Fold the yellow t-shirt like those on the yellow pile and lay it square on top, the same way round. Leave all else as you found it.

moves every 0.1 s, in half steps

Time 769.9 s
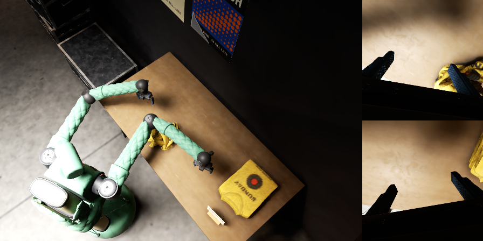C564 R522999407499600500590500455110e429986485 L417999541501600500590500456110e302999548

R498496499 L497496498
R498494499
R497488498e498502503 L498490499e507496500
R496480500e496494502 L498482499e507490497
R497472501e498488503 L497472498e507482497
R498468499e499482502 L497468498e507476497
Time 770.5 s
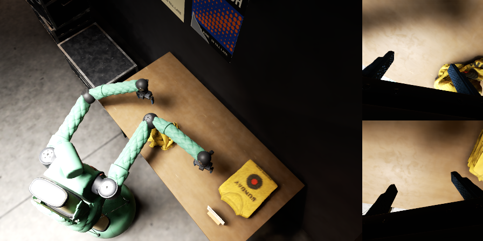C564 R522999407499600500590500455110e429983485 L417999541500600500590500456110e302999548

R498460499e499474502 L497460498e505468499
R497454498e499472502 L496456500e507466497
R497446498e499464502 L497446501e509458496
R497444498e499460502 L498444499e509456496
R498446499e499462502 L497448498e508456498
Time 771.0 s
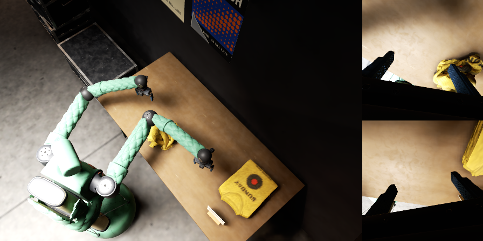C564 R522999407499600500590500455110e429972485 L417992542501600500590500456110e302989548

R498454499e498468503 L497456498e505462499
R498452499e498466503 L498452499e507460497
R496450500e496464502 L498450499e508456495
R497448498e496464502 L497450498e507456497
R497460498e498474503 L496460500e507468497
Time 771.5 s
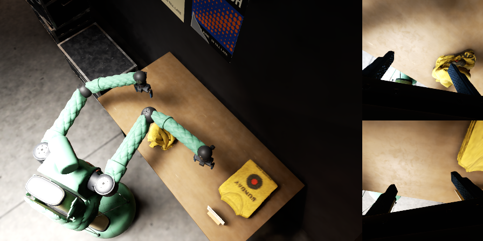C564 R522989407499600500590500456110e429960485 L417982542500600500590500456110e302977548

R498456499e499470502 L497458498e507468497
R498456499e499468502 L498456499e508464498
R497458498e498472503 L497458498e507466497
R497456498e498472503 L497456498e507464497
R497450501e498466503 L497452498e507460497
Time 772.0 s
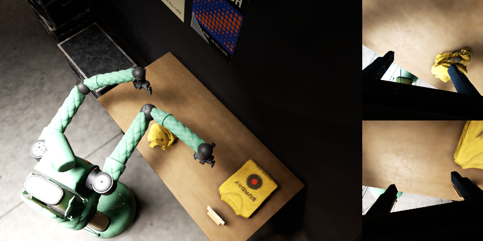C564 R522978407499600500590500455110e429949485 L417971541500600500590500456110e302967548

R497448498e498464503 L497450498e507458497
R497450498e498464503 L496452500e507458497
R497452498e498464503 L497452498e507458497
R498450499e496464502 L498450499e508456495
R498456499e498470503 L498456499e509462496
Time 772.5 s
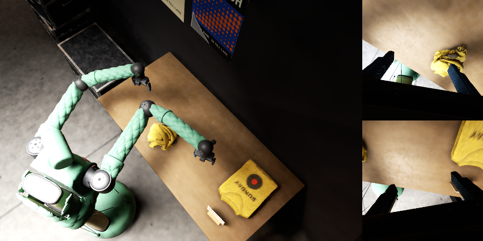C564 R522965407499600500590500455110e429937485 L417958541500600500590500456110e302955548

R497456498e498470503 L497456498e508464498
R496452500e498466503 L497452498e507460497
R496448500e496464502 L497450498e507456497
R497458498e498472503 L496458500e507466497
R497454498e499470502 L496454500e509464496
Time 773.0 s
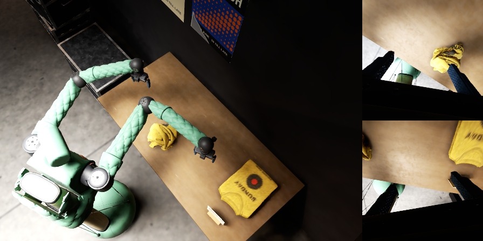C564 R522955407499600500590500455110e429926485 L417948541500600500590500456110e302944548

R497454498e499468502 L497454498e509462496
R498452499e499466502 L497454498e508460498
R497454498e498468503 L497456498e508462498
R497452498e498466503 L497452498e509458496
R497452498e498466503 L497452498e509458496
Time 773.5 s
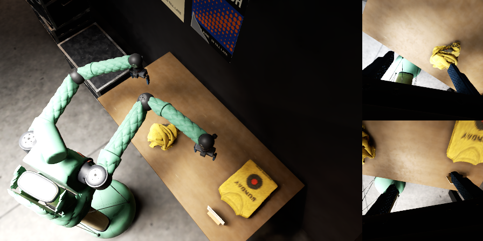C564 R522944407499600500590500455110e429915485 L417937542500600500590500456110e302933548

R497448498e498464503 L497450498e509456496
R497448498e498464503 L497450498e509456496
R497452498e498466503 L497452498e508458498
R497458498e495468504 L497458498e508460495
R496466500e495476504 L496466500e507466497
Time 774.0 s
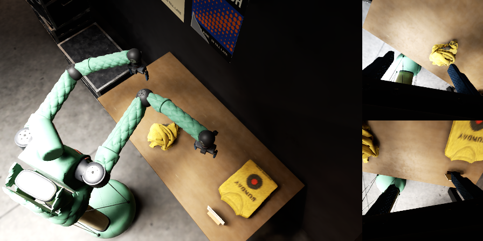C564 R522932407499600500590500455110e429903485 L417925541500600500590500456110e302921548

R497472501e496484502 L496474500e508476495
R497480498e499494502 L497482498e509488496
R497486498
L498492499
hold
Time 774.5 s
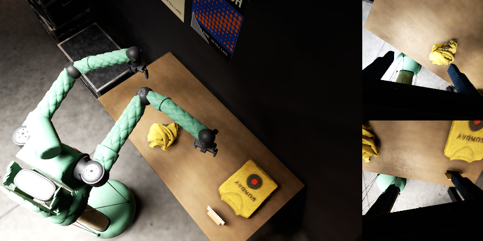C564 R522927407499600500590500455110e429899485 L417920542500600500590500456110e301917548

L497494498
hold
hold
B501500497
B504500489
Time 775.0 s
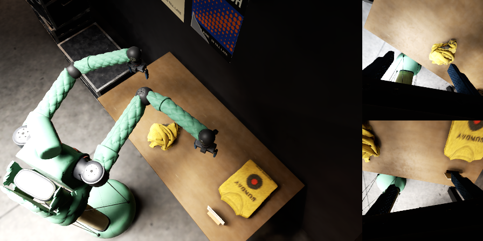C564 R522927406499600500589500455110e429899485 L418920541501600500589500455110e302917549

B509500479
B514500469
B517499460
R500498500 B520499452
B522499446
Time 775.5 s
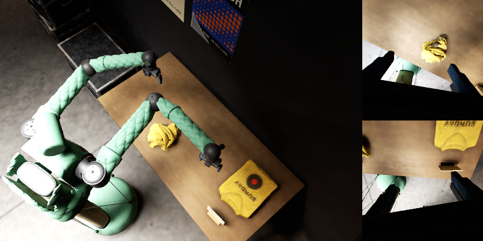C564 R529927383499600500582500443110e445899475 L444920531500600500582500443110e327917553

B523499442
B523499443
B524499443
B522499446
B520499452
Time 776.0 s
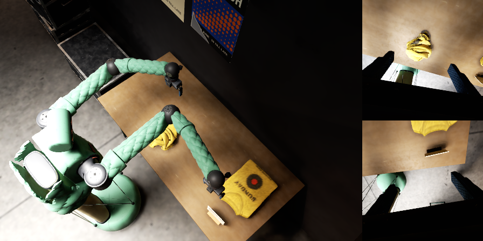C564 R531927347499600500569501428110e468898454 L478920509500600500569500428110e368916555

B517499459
B513499468
B508499480
B504500491
hold
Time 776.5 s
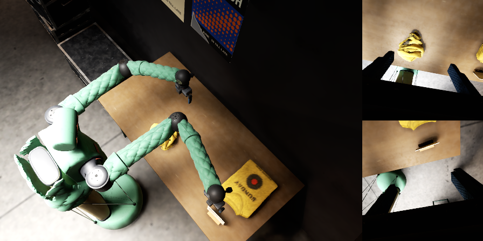C564 R531927332499600500563501422110e478898443 L490920498500600500563500422110e388917553

hold
hold
hold
hold
hold
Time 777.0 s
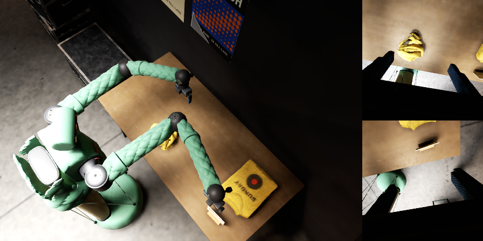C564 R531927333499600500563500422110e478899442 L490920499500600500563500422110e389917553

hold
hold
R494494501 E501501
E517510
E545526
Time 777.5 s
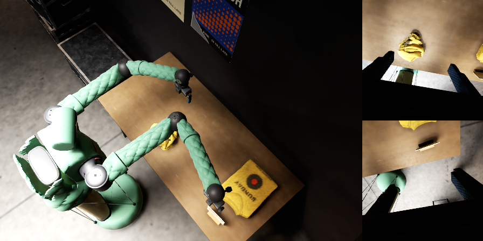C564 R530927333499600500563500422110e478898443 L490920499501600500563500422110e388917553

E578545
E601558
E603560
E585549
E552530
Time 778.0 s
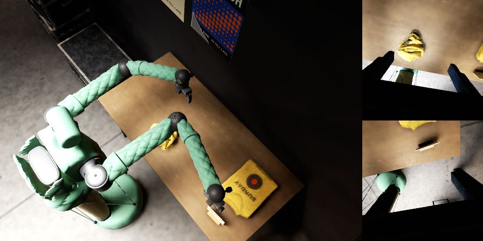C564 R531927333499600500563500422110e478899443 L490920499500600500563500422110e388917553

hold
hold
hold
hold
hold
hold
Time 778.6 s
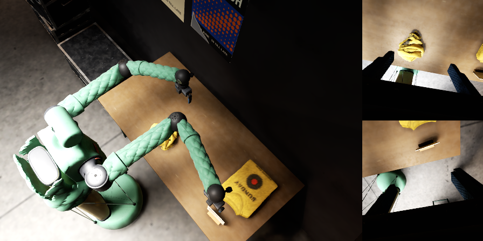C564 R531927333499600500563500422110e478899442 L490920499500600500563500422110e388917553

L482512493e491498508
L467530487e478490521
Re498510506 L449550480e463476534
L439564474e453464542
L430574469e449452541
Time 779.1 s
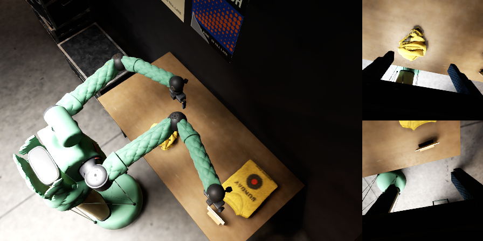C564 R530927333499600500563500422110e478898443 L480933494501600500563500422110e380911561

L431572468e455456533
L431570468e463486527
L431572468e475522518
L432576466
L433574465
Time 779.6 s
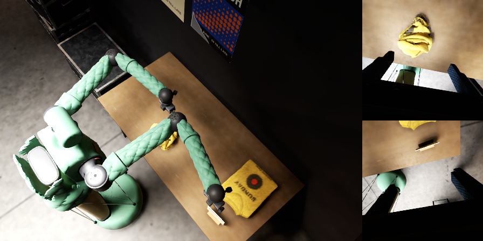C564 R530927333499600500563501422110e478899442 L464951486501600500563500422110e369908569

L434572468
L433572469
L431572468
L431572471
L434572470e482546506
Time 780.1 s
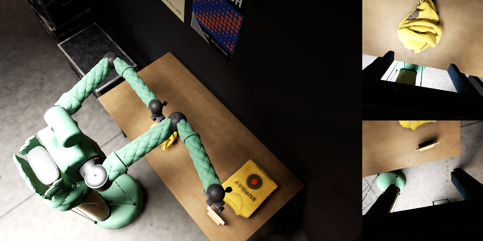C564 R530927333499600500563500422110e478899442 L445972477501600500563500422110e364921572

L434574470e482542506
L434572468e483546505
L434572468
L434570468
L434570468
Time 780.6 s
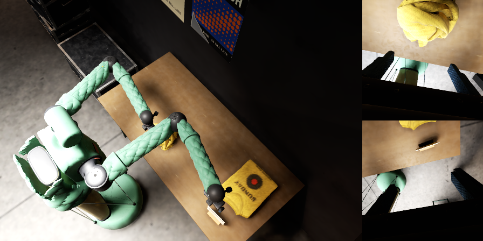C564 R530927333499600500563500422110e478899442 L429992469501600500563500422110e359932573

L443558472
L459540480
L479520491
hold
hold
hold
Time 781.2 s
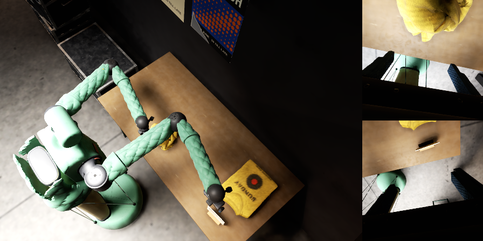C564 R531927333499600500563500422110e478899442 L422999465501600500563500422110e357939572

hold
hold
L494494501
hold
hold
hold
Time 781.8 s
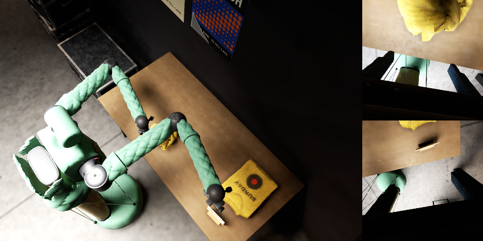C564 R530927333499600500563500422110e478899442 L422999465501600500563500422110e357939573

L498514499500496500460
L500532500500494500460
L503554500500490500460e495534493
L504568498501486498471e496538492
L505576497501484498500
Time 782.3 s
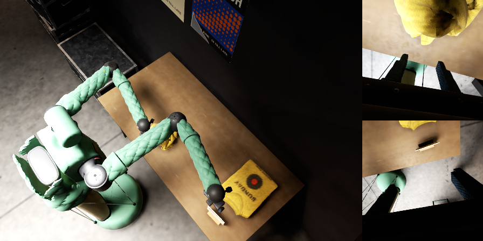C564 R530927333499600500563500422110e478899442 L423999465501600500570500428058e357945571

L505576497500486500500
L507578498498486499500
L507578498498486499500e494548485
L504576498501490498500e497542485
L502572497501494498500e498540483
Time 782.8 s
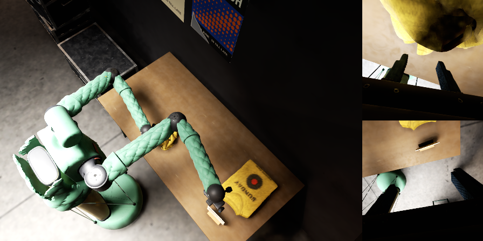C564 R530927333499600500563500422110e478899442 L425999464500600500577500436058e356958567

L500558497e497532488
L500544500
L500520500
hold
hold
hold
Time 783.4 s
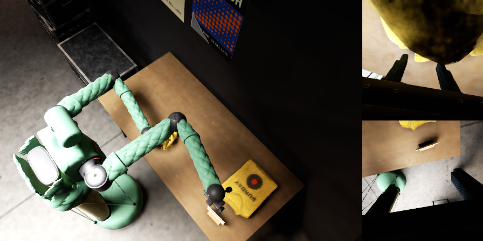C564 R530927333499600500563500422110e478899442 L426999464501600500578500437058e355963565

L497510500
L496524499
L496528499
L497524500
L497514500
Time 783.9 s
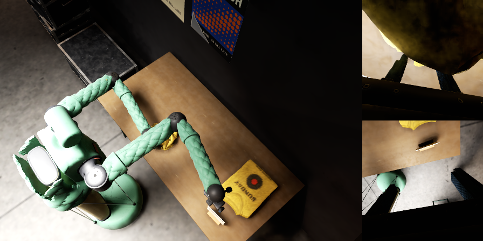C564 R531927333499600500563500422110e478899442 L426999464501600500578500437058e354966564

hold
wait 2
L497498500500500500460
L497498500500500500460
L497498500500500500460
L497498500500500500460
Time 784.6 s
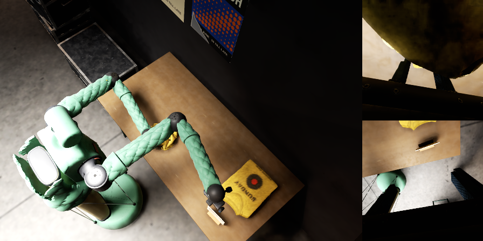C564 R530927333499600500563500422110e478899442 L426999464501600500578500437033e354967564

L497498500500500500467
hold
hold
hold
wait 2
L500478503
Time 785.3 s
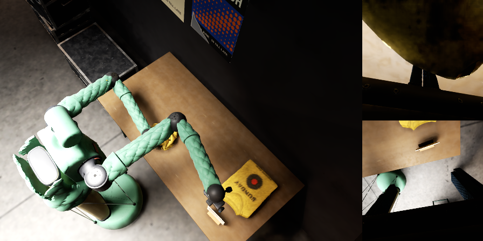C564 R530927333499600500563500422110e478899442 L425999464500600500578500437004e354967564

L501458506e505476509
L503436510e505462517
L504418514e503456518
L505410517e502454520
L506408515e503452518
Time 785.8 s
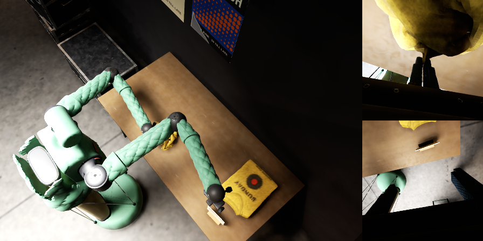C564 R530927333499600500563500422110e478899442 L427999467501600500578500437004e355957568

L506408515e503452518
L509408517e502452517
L509408517e502450517
L509404517e503446515
L506406515e503450512
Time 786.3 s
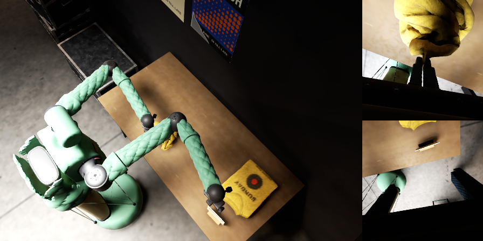C564 R531927333499600500563500422110e478899442 L430999472501600500577500437004e355943572

L504410514e501454511
L506408512e503454510
L506408512e503452510
L504408514e501452508
L506408515e498456509
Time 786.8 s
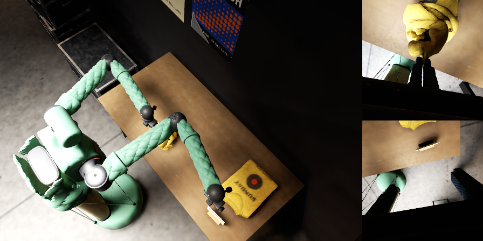C564 R531927333499600500563500422110e478899442 L432981475501600500578500437004e356930575

L508404516e499452507
L508408516498500499500e498454506
L509408517497498495500
L509406520494498488500
L509406520491498483500
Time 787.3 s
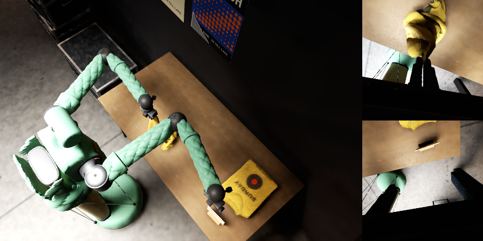C564 R531927333499600500563500422110e478899442 L435957480506600497578493438004e353917578

L509408517489498478500
L512408517487498477500
L513406516487498477500e469478516
L516404515489498478500
L513412513491498480500
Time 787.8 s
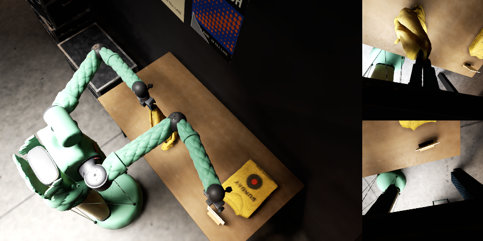C564 R530927333499600500563500422110e478899442 L439936484524596488576474440004e344910582

L505440509493498487500
hold
hold
L498498499
L498498499501500498500
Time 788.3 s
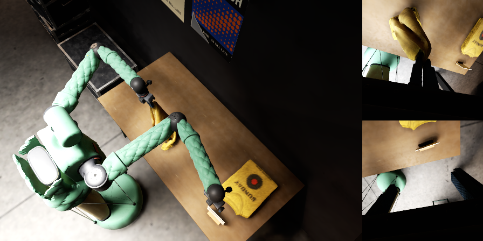C564 R530927333499600500563500422110e478899442 L440928485529595485575468442004e342908583

hold
hold
hold
hold
L501460508496500492500
